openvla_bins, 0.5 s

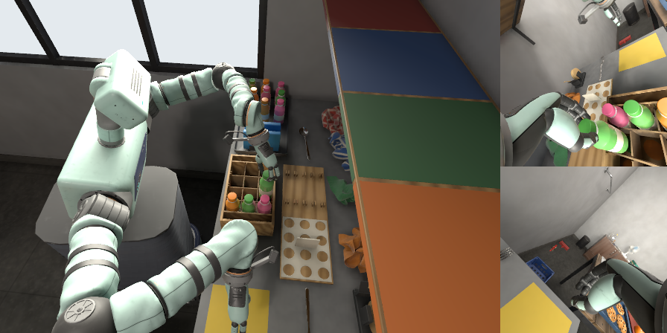R -21 349 623, -2 73 68, -8 68 -73, 11, tips 13 27 105, 18 51 105, 3 52 105. L 51 26 853, 2 63 78, -65 -59 48, 21, tips 13 -22 104, 18 -55 105, 3 -56 105. Base. Camera 1645, 1 -63 -77

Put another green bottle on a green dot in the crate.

128 128 128 128 128 128 34 128 128 128 128 128 128 128 128 128 128 146 150 128 128 128 21 128 128 128 128 128 128 128 128 128 128 128 128
